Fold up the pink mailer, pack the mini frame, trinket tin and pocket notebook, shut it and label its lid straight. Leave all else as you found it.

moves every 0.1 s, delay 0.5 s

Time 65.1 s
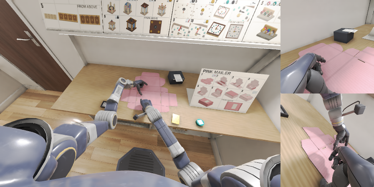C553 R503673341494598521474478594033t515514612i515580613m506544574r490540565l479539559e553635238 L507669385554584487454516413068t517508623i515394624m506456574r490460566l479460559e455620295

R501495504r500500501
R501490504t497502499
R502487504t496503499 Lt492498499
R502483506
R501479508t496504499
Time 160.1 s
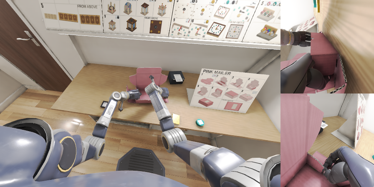C553 R542665370499595533598494519002t517543621i520552622m504568625r488568621l472561609e538624273 L492669373516561577401505516000t514456622i523443626m506446624r489457556l478458551e442633267

R502515499
R501509499
R501504499t503521489i500491496m501490497
R501499500498500503500t502518491i501492497m500492498r500498500
R504495500498498509500t501511495i501496499m500493499r500498500l500501500
R508494501497496515500t500495502i501505502m500497501r500498501l500503500
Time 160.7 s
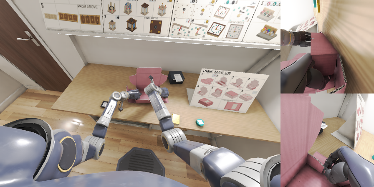C553 R542665370500595533598494519001t516544621i520553622m504567624r487567621l472560609e537624273 L492669373516561577401505516000t514456622i523444626m506446624r489457556l478458551e442633266

R510494500497494517500t500483505i500508502m500501502r500498501l500504500
R510493500497494517500t500483505i500507502m500504502l500504500
R509493500497494517500t500487503i500505501
R508493501497494516500t500491501i500503500m500504501r500501500
R507491501497496512500t500497501
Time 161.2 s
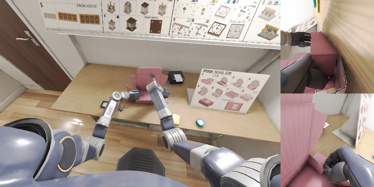C553 R543663369483595527597510523000t515546620i521556624m504560624r487564621l472562609e538624272 L492669372516562577401505516000t514456622i523443626m506446624r489457556l478458551e442633265

R506489501498498507500t500497500i500504500m500506501r500504500l501504500
R507490501499499504500
R509493501500499502500t500497500i500504500m500506500r500504500l500504500
R511496502500499502500t500496500i500504500m500506500r500504500l500504500
R512498502499499504500t500496500i500504500m500505500r500504500l500504500
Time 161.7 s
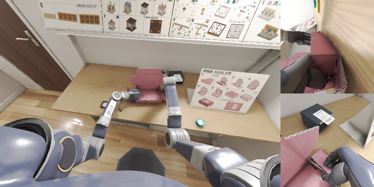C553 R546659369457588519588536530019t515529624i521563625m504564625r487564622l472565609e541624274 L492669372516562577401505516000t514456622i523443626m506446624r489457556l478458551e441633265

R511501502498497510500t500495500i500505500r500505500l500505500
R510505502497495515500t500496500i500504500r500504500l500504500
R510506502496494517500t500495500i500505500m500502499r500505500l500505500
R509505502497495516500
R505502502498497510500
